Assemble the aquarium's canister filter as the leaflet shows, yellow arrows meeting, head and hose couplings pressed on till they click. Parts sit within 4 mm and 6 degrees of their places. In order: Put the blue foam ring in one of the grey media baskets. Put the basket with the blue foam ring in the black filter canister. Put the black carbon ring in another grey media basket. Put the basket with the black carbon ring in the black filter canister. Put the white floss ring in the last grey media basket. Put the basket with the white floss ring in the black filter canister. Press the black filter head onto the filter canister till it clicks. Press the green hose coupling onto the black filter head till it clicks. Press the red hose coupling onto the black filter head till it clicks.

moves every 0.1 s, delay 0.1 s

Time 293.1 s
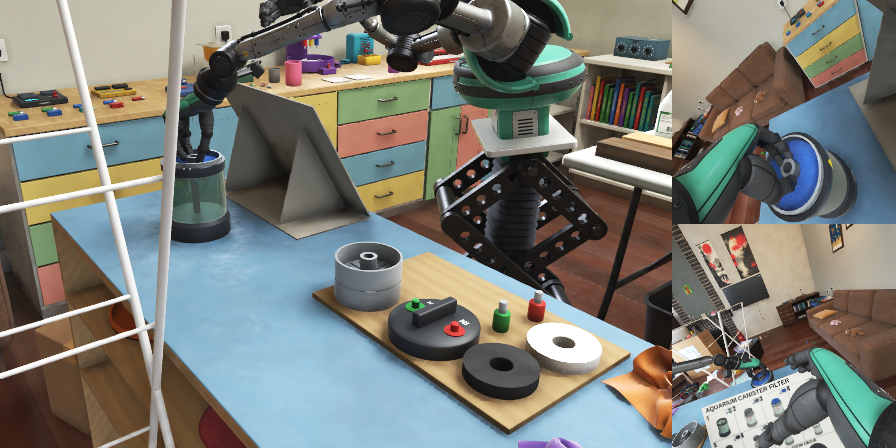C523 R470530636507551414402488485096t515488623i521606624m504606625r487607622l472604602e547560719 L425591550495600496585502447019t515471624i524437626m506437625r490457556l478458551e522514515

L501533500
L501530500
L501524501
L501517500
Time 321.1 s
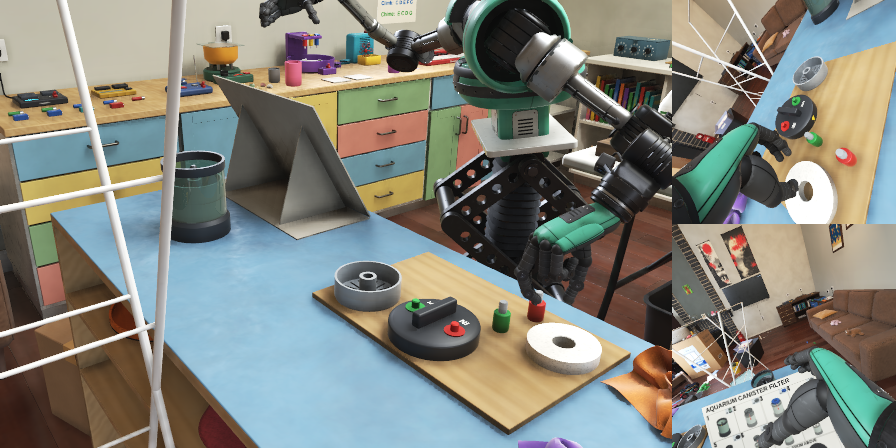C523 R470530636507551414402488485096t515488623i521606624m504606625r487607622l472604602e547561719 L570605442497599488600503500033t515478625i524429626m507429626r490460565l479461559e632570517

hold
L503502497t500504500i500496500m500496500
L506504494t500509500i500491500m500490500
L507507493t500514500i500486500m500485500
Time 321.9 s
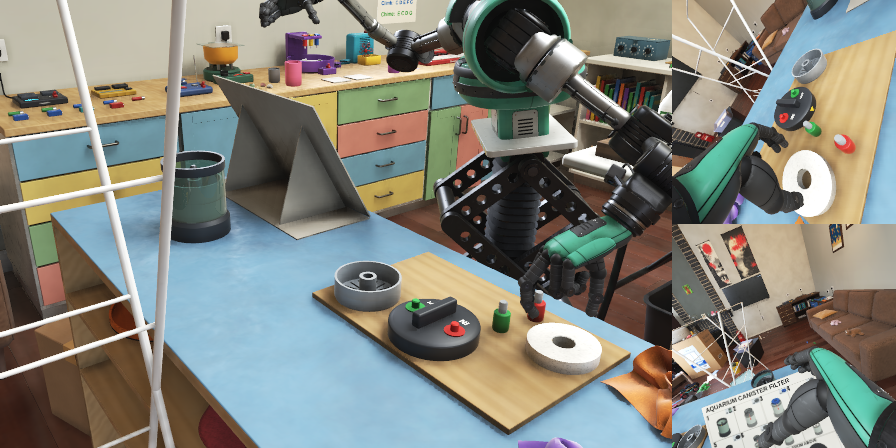C523 R470530636507551414402488485096t515488623i521606624m504606625r487607622l472604602e547561719 L573609438498599488600502500080t514500625i524406626m507406626r490460565l479461559e631571516

L503511497i500491498
L503512497
L502512498
L501512499
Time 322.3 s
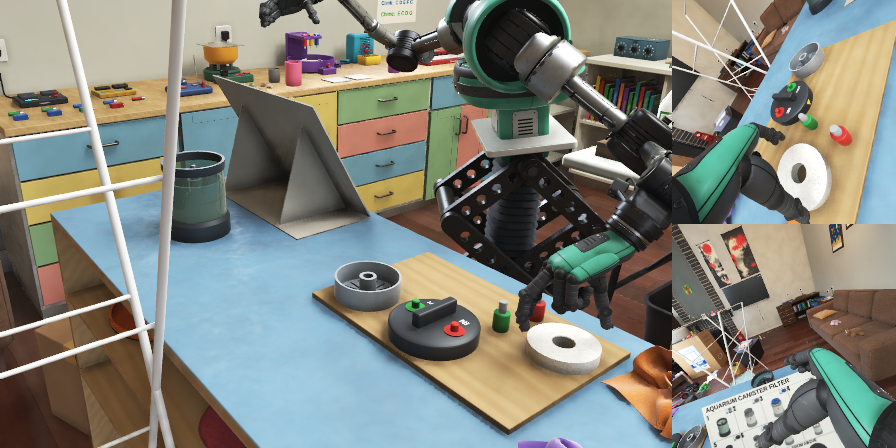C523 R470530636507551414402488485096t515488623i521606624m504606625r487607622l472604602e547561719 L574613437498599488600502500096t515511623i524395625m507394626r490460565l479461559e630572516

L501513500
L501514500
L501513500
L500508500
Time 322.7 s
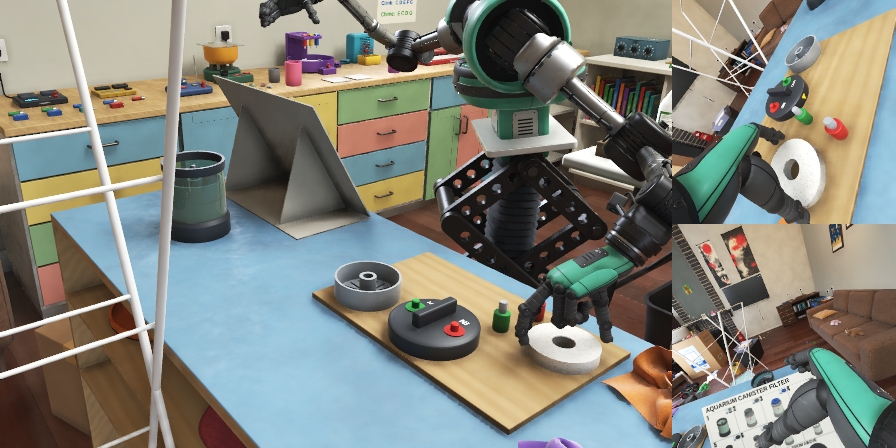C523 R470530636507551414402488485096t515488623i521606624m504606625r487607622l472604602e547561719 L575619437498599488600502500096t515512623i524394624m507394626r490460565l479461559e629574517

L500503500
hold
hold
Lt500492502i500503501m500503500
L500500500500499500500t500490501i500505501m500505499
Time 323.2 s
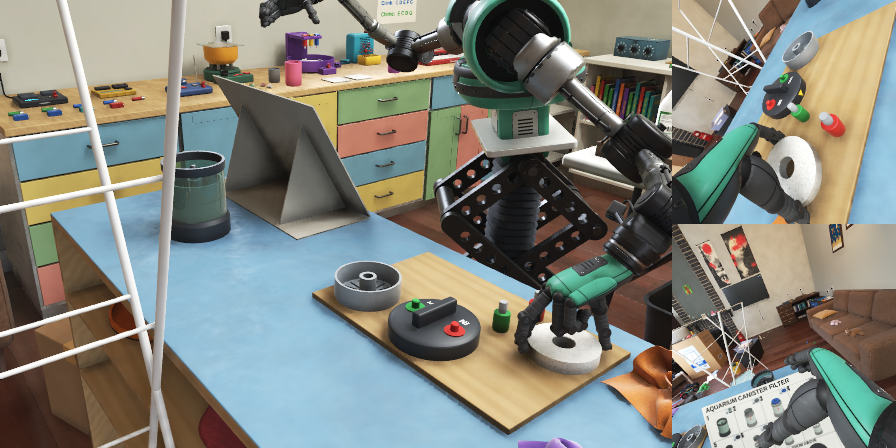C523 R470530636507551414402488485096t515488623i521606624m504606625r487607622l472604602e547561719 L575621437498599488600502500096t515512623i524394624m507394626r490460565l479461559e628574517

hold
Lt500497501i500502501m500499500
Lt500494502i500504502m500502501
Lt500489502i499507502m500505501r500499498l500500498
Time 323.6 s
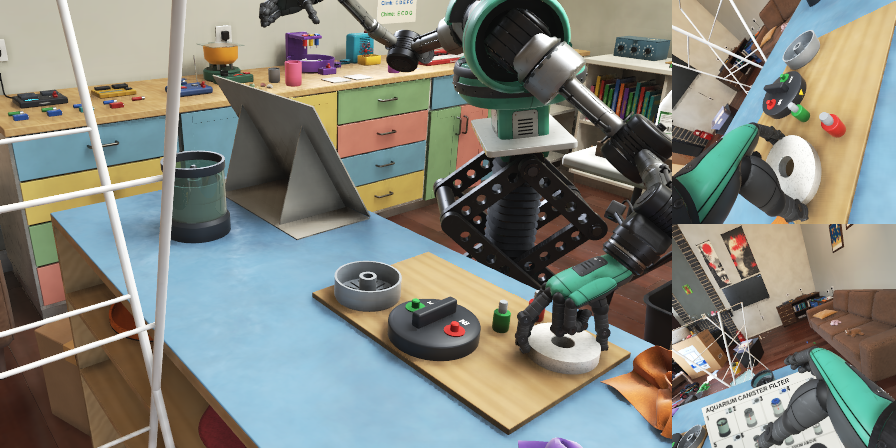C523 R470530636507551414402488485096t515488623i521606624m504606625r487607622l472604602e547561719 L575621437498599488600502501096t515508624i524395625m507396625r490460565l479461559e628574517

Lt500486503i499509503m500506501r500500497l501500497
Lr500500497
Li500507502r500500497l501499497
L500498500r500500497
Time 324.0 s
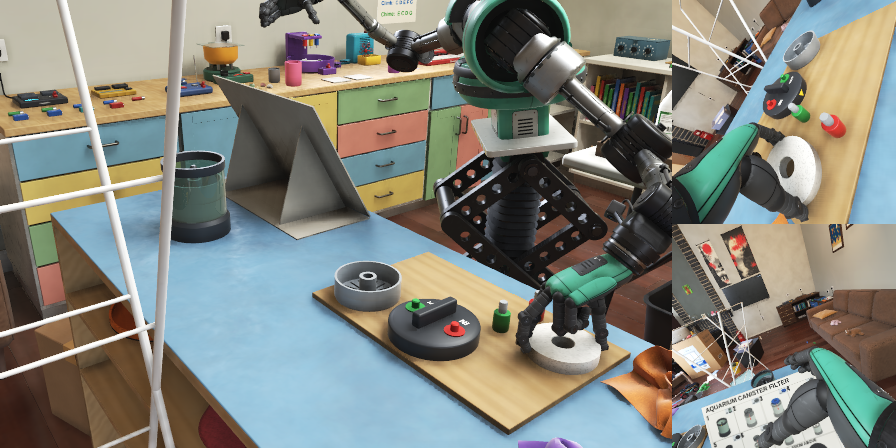C523 R470530636507551414402488485096t515488623i521606624m504606625r487607622l472604602e547561719 L575621437498599488600502501096t515507624i524396625m507397626r490460562l479461556e628574517

L496485497499500500500t501486502l500500498
L489470494498500500500r500499497l500500498
L475463497497499500500
L461464504497498499500i499508502r500499497l500499498
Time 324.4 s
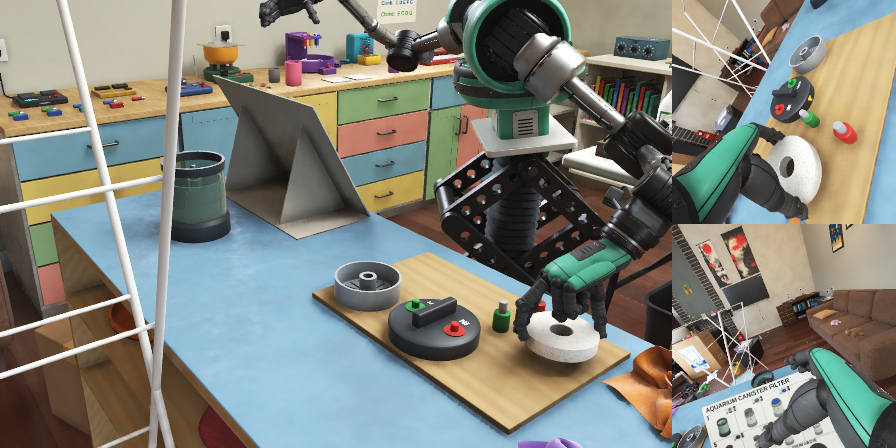C523 R470530636507551414402488485096t515488623i521606624m504606625r487607622l472604602e547561719 L572613435498599486600502501095t515507624i524396625m507397626r490460559l479460554e629572516

L452471513497497499500
L448479521497497500500e498497495
L448487527497498500500r500499499l500499499
L449491530496498500500
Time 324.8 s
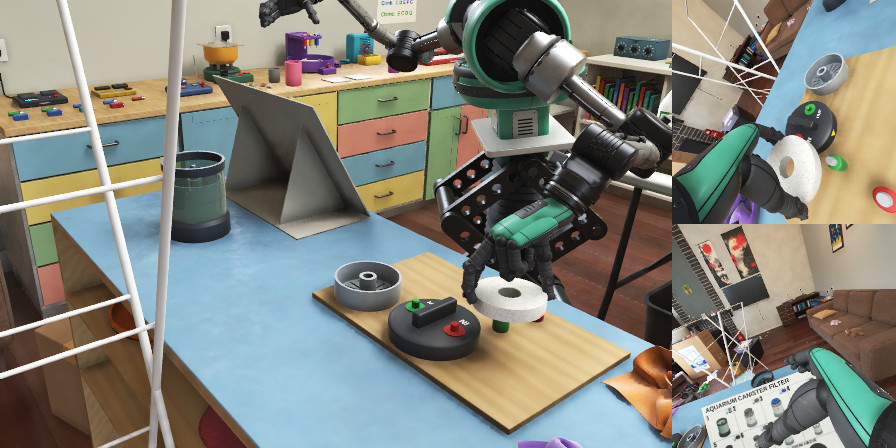C523 R470530636507551414402488485096t515488623i521606624m504606625r487607622l472604602e547561719 L550602443500598481600501506095t515507624i524396625m507397626r490459557l478459552e627570512

L451494532496498501500
L452497535497497501500r499499499
L453501537497497500500
L454503539497498500500
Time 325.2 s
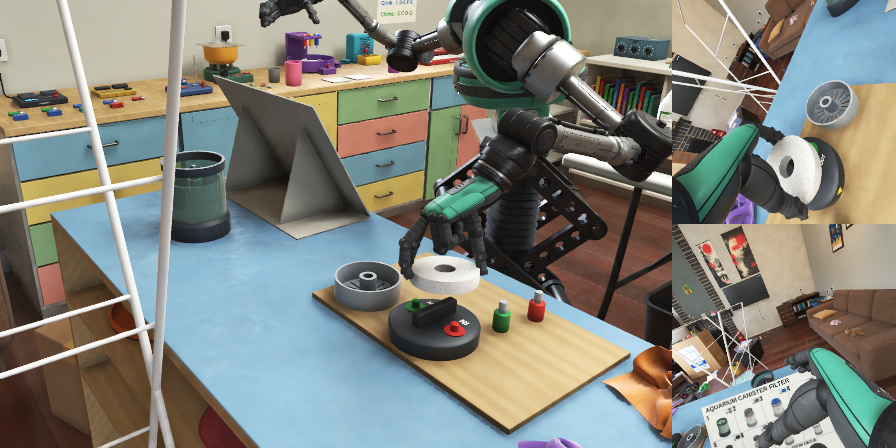C523 R470530636507551414402488485096t515488623i521606624m504606625r487607622l472604602e547561719 L532600455501597477600501509095t515507624i524396625m507397626r490458556l478459551e625571511

L457506541497498500500
L460508541497498500500
L469509535497498501500
L479507527498499501500
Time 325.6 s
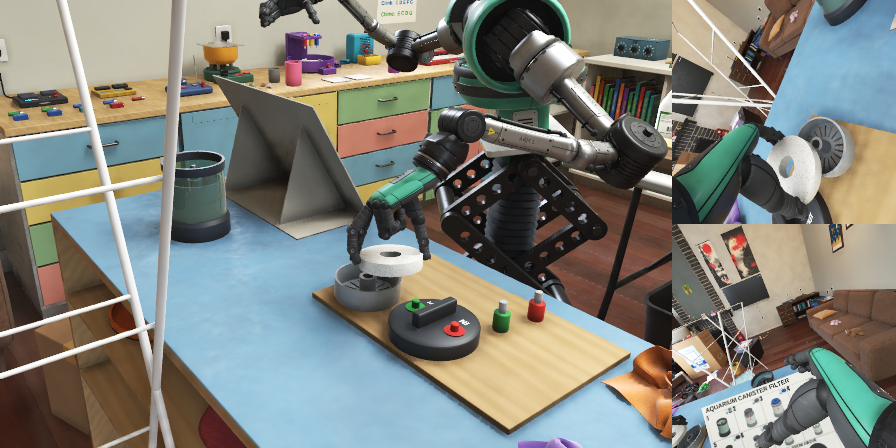C523 R470530636507551414402488485096t515488623i521606624m504606625r487607622l472604602e547560719 L515603472502596472599501512095t515506624i524396625m507397626r490458556l478459551e619573506

L490504515499499500500
hold
hold
hold
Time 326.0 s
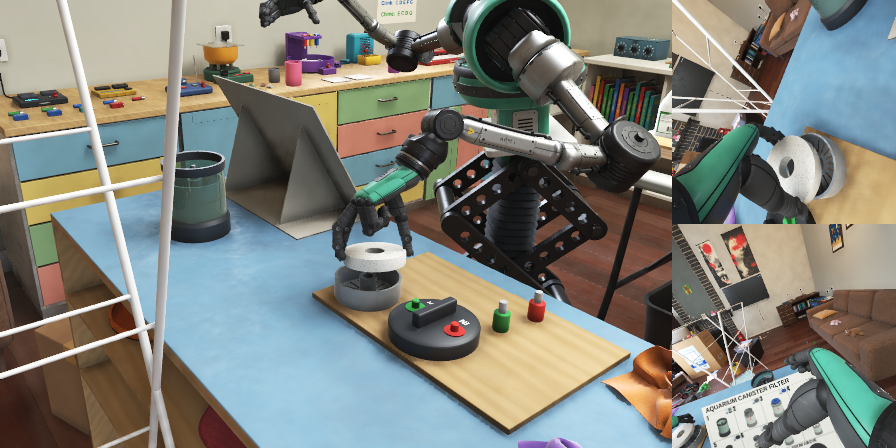C523 R470530636507551414402488485096t515488623i521606624m504606625r487607622l472604602e547560719 L511605477502596471599502513095t515506624i524396625m507397626r490458556l478459551e616574505

L497505503500500501500
L493510505499500501500
L494513504
L497512502
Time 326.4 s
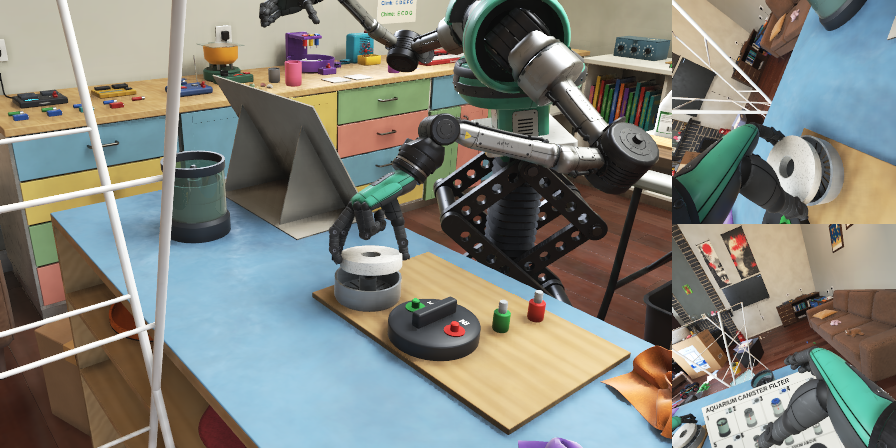C523 R470530636507551414402488485096t515488623i521606624m504606625r487607622l472604602e547561719 L509608478502595470599503513095t515506624i524396625m507397626r490458556l478459551e615575506

L499509501
L499505501
L499502503
L500501504
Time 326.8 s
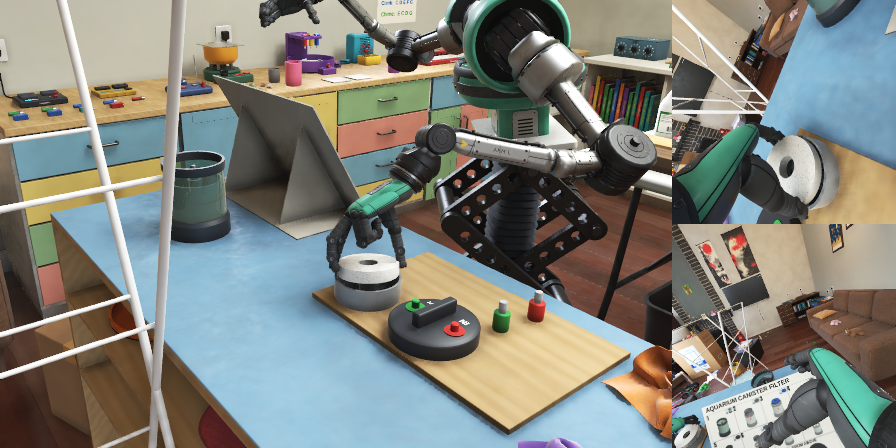C523 R470530636507551414402488485096t515488623i521606624m504606625r487607622l472604602e547561719 L508611479502595470599503513095t515506624i524396625m507397626r490458556l478459551e615576506

L500501502502500501500
L500502500505500501500
L500503498507500501500
L500503497508500501500e500497497
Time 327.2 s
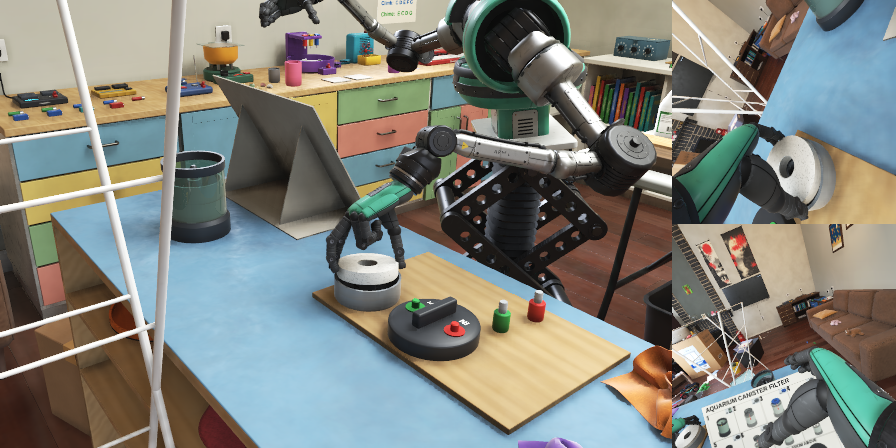C523 R470530636507551414402488485096t515488623i521606624m504606625r487607622l472604602e547561719 L508612480500597475599503513095t515507624i524396625m507397626r490458556l478459551e615577506

L501504497509500501500
L501504498509500501500
hold
L500500499
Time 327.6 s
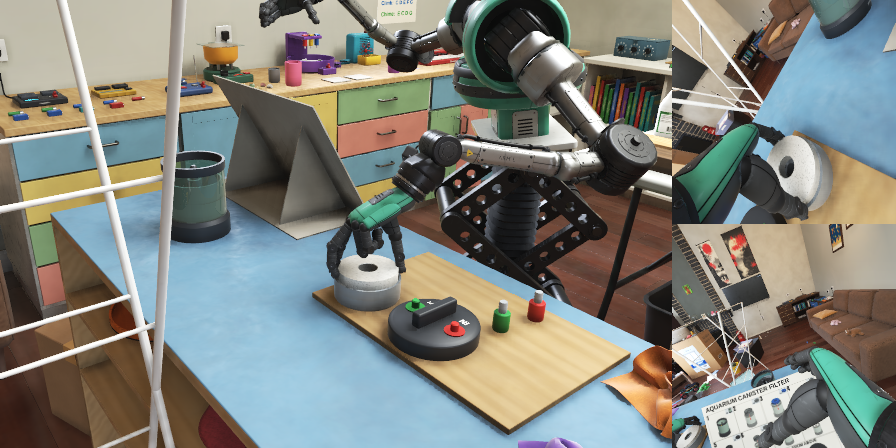C523 R470530636507551414402488485096t515488623i521606624m504606625r487607622l472604602e547561719 L509613479499599486599503514095t515506624i524396625m507397626r490458556l478459551e614576506

hold
hold
Lt500490502i500506502m499504500
Lt500497501i500502501m500501500
L500500500500499500500t500501500i500499500m500499500
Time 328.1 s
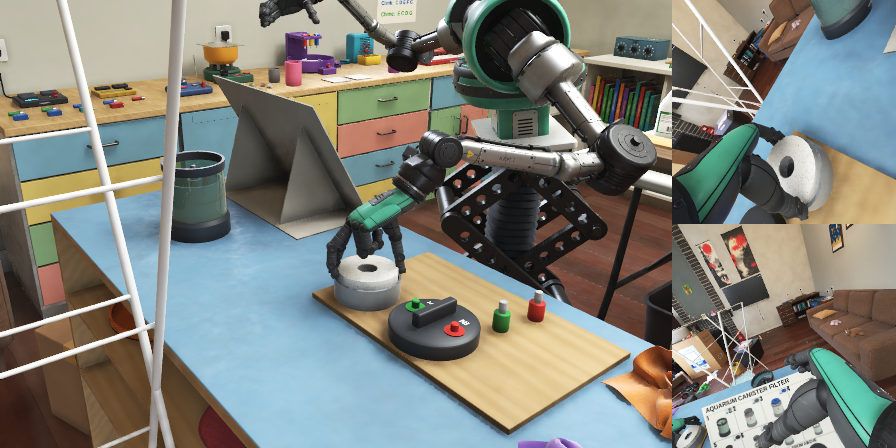C523 R470530636507551414402488485096t515488623i521606624m504606625r487607622l472604602e547561719 L509613479499599486599503514096t515507624i524396625m506397626r490458556l478459551e614576506

Lt500501500
Lt500501500i500498499m500499500
Lt500501500i500498499
Lt500501500i500497499
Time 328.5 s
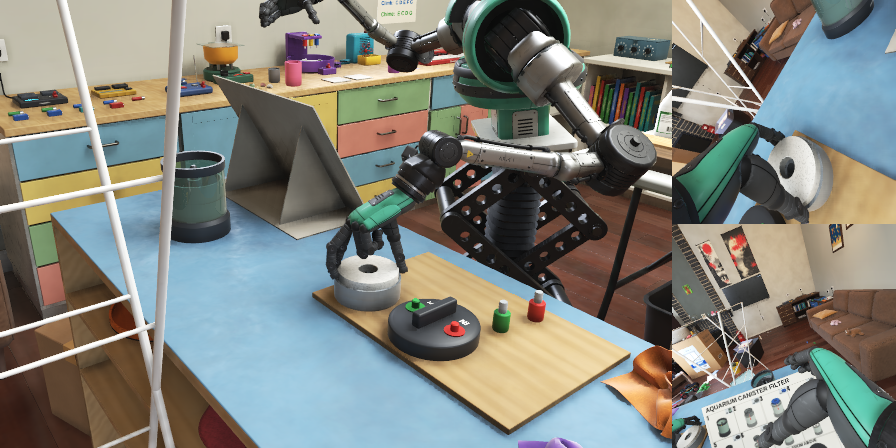C523 R470530636507551414402488485096t515488623i521606624m504606625r487607622l472604602e547561719 L508613479499599486599503515096t515510624i524396625m506396626r490458556l478459551e614576506

L500498500501500500500
L500494499504501500500t501500500i500496498
L499490499506501499500t500502500i500499500m500499500r500500503l500501502
L499491499505501499500i500501501r500501504l501502505
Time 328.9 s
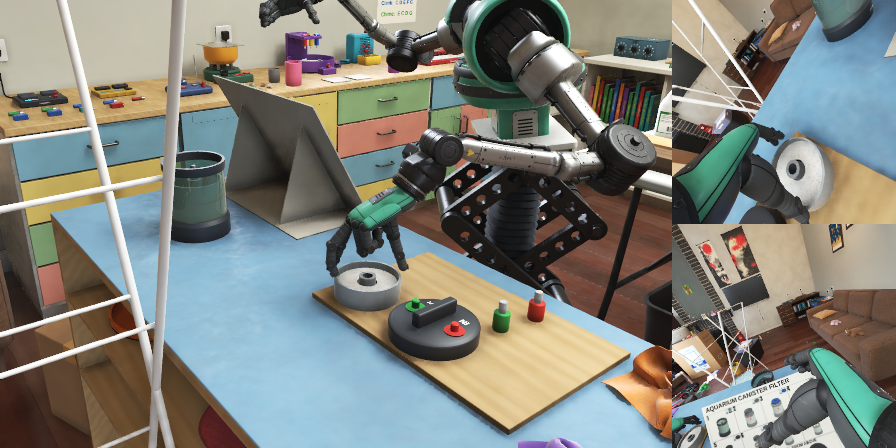C523 R470530636507551414402488485096t515488623i521606624m504606625r487607622l472604602e547561719 L508611479500600491599501514096t515511623i524394624m506395626r490458556l478459552e613575505

Lm500498500r500502507l500501504
Lt500501500
Lr500500503l500500502
Lr500500502
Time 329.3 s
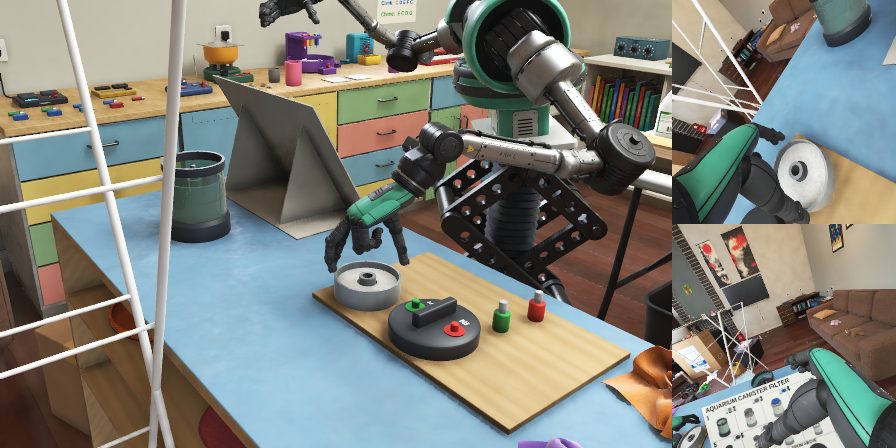C523 R470530636507551414402488485096t515488623i521606624m504606625r487607622l472604602e547561719 L508610479500600493599501514096t515513623i524396625m506394626r490460563l478460556e613575504

Lt500490502i500504501m500504500r500500503l501501504
L500502500t500488502i500509501m500509500l501501503
L500504501t500489501i500510500m500511500
L500505501t500489500m500511500
